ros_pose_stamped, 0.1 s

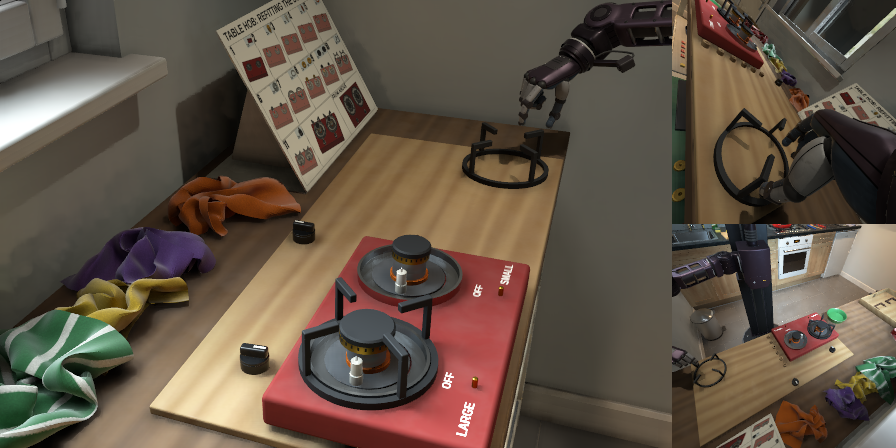R 511 -414 96, 14 20 -97, 56 79 24, 33, tips 13 8 105, 13 71 105, 5 36 62, -8 34 55, -18 33 50. Base. Camera 217 849 586, 42 -76 -49, -88 -48 0
pose: {position: {x: 0.5110, y: -0.4141, z: 0.0959}, orientation: {x: 0.303, y: 0.945, z: 0.116, w: 0.038}}
gripper: {position: 0.0333}
thumb: {thumb_x: 0.0128, thumb_y: 0.0078, thumb_z: 0.1045}
index: {index_x: 0.0127, index_y: 0.0709, index_z: 0.1054}
middle: {middle_x: 0.0052, middle_y: 0.0365, middle_z: 0.0622}
ring: {ring_x: -0.0084, ring_y: 0.0336, ring_z: 0.0555}
little: {little_x: -0.0182, little_y: 0.0328, little_z: 0.0502}
base: {forward: 0.0000, left: 0.0000, turn_left: 0.000}

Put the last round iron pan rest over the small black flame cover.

pose: {position: {x: 0.5108, y: -0.4130, z: 0.0852}, orientation: {x: 0.299, y: 0.946, z: 0.117, w: 0.037}}
thumb: {thumb_x: 0.0129, thumb_y: 0.0075, thumb_z: 0.1045}
index: {index_x: 0.0128, index_y: 0.0706, index_z: 0.1054}
middle: {middle_x: 0.0052, middle_y: 0.0364, middle_z: 0.0613}
ring: {ring_x: -0.0085, ring_y: 0.0337, ring_z: 0.0559}
little: {little_x: -0.0180, little_y: 0.0327, little_z: 0.0502}
